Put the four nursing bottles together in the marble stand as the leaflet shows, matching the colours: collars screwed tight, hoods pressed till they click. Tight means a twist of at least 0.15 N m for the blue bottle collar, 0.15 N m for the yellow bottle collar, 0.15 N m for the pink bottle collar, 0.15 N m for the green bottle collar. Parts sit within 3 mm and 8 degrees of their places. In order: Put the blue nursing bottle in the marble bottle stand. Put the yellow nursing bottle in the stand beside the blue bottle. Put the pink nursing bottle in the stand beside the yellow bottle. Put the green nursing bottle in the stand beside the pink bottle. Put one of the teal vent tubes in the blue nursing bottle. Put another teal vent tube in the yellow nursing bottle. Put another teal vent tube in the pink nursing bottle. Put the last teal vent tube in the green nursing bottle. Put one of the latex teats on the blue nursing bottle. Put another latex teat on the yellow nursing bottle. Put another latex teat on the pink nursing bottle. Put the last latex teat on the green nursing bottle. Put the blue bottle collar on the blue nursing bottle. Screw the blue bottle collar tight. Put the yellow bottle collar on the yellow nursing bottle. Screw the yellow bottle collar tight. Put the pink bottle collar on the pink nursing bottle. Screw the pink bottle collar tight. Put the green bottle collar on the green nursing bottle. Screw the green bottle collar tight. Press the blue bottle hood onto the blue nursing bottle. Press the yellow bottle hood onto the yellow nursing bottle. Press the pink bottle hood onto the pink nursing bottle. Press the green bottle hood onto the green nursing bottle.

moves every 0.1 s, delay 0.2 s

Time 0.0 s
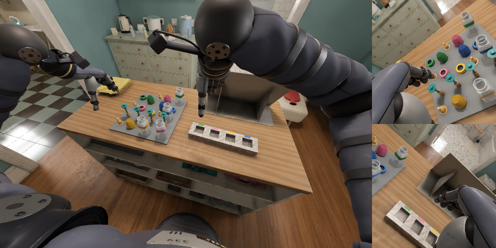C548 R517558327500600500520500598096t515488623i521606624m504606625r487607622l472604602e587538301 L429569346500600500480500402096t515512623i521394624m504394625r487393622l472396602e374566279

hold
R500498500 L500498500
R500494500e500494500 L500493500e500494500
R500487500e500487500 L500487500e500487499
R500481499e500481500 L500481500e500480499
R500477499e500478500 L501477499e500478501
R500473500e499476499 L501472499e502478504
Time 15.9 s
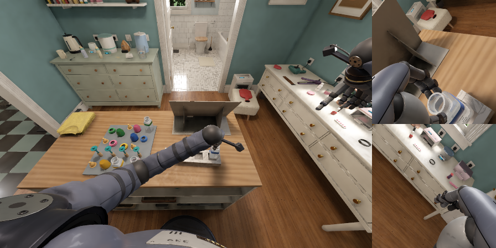C548 R642575343500600500597500524096t515488623i521606624m504606625r487607622l472604602e633542259 L542638338500600500451500413027t515475624i524433625m507433625r490457556l478458551e458619296

L499503499500497500500
L498506498501496500500
L498508499501496500500
L499509499501497500500
L499511499
L499512499
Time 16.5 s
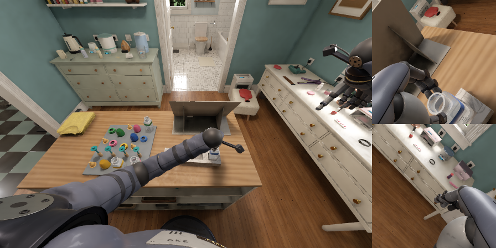C548 R642575343500600500597500523096t515488623i521606624m504606625r487607622l472604602e633542259 L542640338500600501455501411027t515475624i524433625m507433625r490457556l478458551e458620294

L499513500
L500513500
L500509500
hold
hold
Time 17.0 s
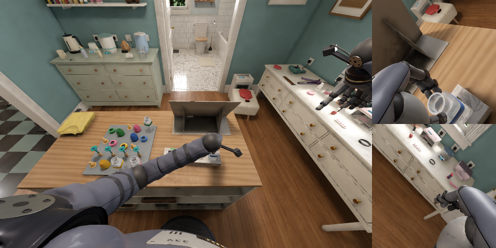C548 R642575343500600500597500523096t515488623i521606624m504606625r487607622l472604602e633542259 L542646338500600502456501410027t515475624i524433625m507433625r490457556l478458551e457622291

Lt502482495i499508498m499509497
L500499500t501494499i499503499m500503499
Lt500501500i500499500m500499500
L500497500t500502500i500498500m501498500
L499487500t500503500i500497500m500497500
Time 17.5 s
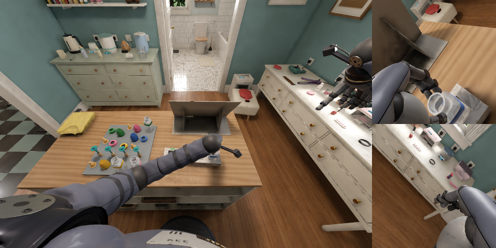C548 R642575343500600500597500524096t515488623i521606624m504606625r487607622l472604602e633542259 L542647338500600502456501410028t515476624i524433625m506433625r490457556l478458551e457622291

L497476499500501500500t500504500i500496500m500496500
L485471499500503500500t500507500i500492500m500492500r500500503l500501504
L470472498500505500500t500505500r500501504l500501503
L456479497499506500500m500495500r500502507l501502506e461497506
L448486496499507500500r500501504l500500503
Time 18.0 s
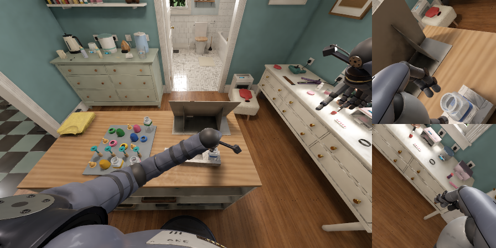C548 R642576343500600500597500524096t515488623i521606624m504606625r487607622l472604602e633542259 L537637337500600502454502411042t515482624i524426625m507426625r490457557l478459553e455621293

R499499500 L445492496499507501500r500499503l500500503
L445495495500507501500r500500502l500500502
L445498495500507500500
L445499495499507500500
L445500494499507500500r500500502l500500501
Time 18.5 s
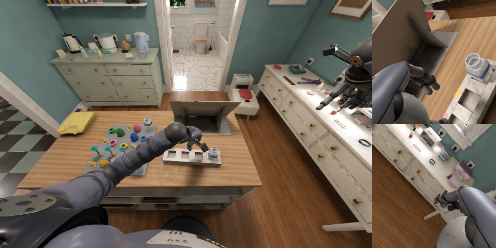C548 R642575343500600500597500524096t515488623i521606624m504606625r487607622l472604602e633542259 L510631335500600502443501418046t515484624i524423625m507423625r490458564l478460558e431619292

L445500494499507500500r500500502
L445502494499507501500r500501501
L445502494500507501500r500501501l501501501
L445503494500506500500
L445503493499506500500
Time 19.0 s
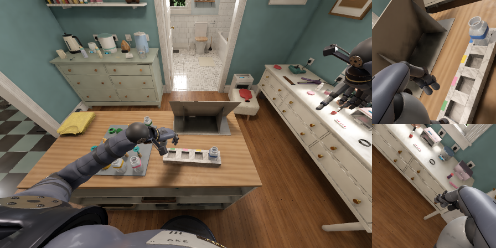C548 R642575343500600500597500524096t515488623i521606624m504606625r487607622l472604602e634542259 L480631332500600501432500426046t515484624i524423625m507423625r490459566l478460559e399609280

L447503493499506500500
L450503494500506500500
L460503496500505500500
L475502498500504500500e488455495
L482501498499503500500e496500482
